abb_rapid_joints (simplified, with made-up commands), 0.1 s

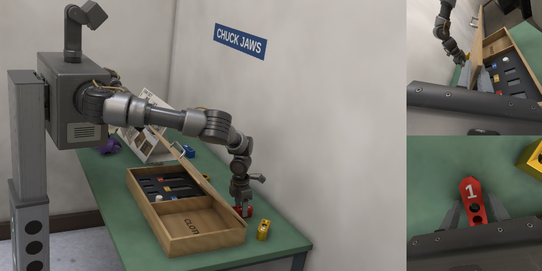R joints 89 37 -123 73 -51 1 -40, 618 -395 31, 17 -3 -98, -19 -98 0, 55. L joints 68 41 -98 131 0 -10 -164, 386 -23 254, 11 -98 -18, -67 7 -74, 14. Torso joints 829. Base. Camera -341 -1518 880, 51 78 -35, 85 -51 12
T_ROB_R: MoveAbsJ [89.0,37.4,-122.9,73.5,-51.0,0.6,-39.8], v10, fine, tool0;
T_ROB_R: g_MoveTo 55.2;
T_ROB_L: MoveAbsJ [68.5,41.4,-98.5,131.4,-0.4,-10.0,-164.5], v10, fine, tool0;
T_ROB_L: g_MoveTo 13.6;
Set_torso [828.6];
Set_base [0.0,0.0,0.0];

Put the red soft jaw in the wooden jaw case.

T_ROB_R: MoveAbsJ [89.0,37.2,-122.9,73.0,-51.0,0.8,-39.9], v20, fine, tool0;
T_ROB_R: g_MoveTo 15.2;
T_ROB_L: MoveAbsJ [68.4,41.4,-98.5,131.4,-0.3,-10.0,-164.5], v10, fine, tool0;
T_ROB_L: g_MoveTo 13.1;
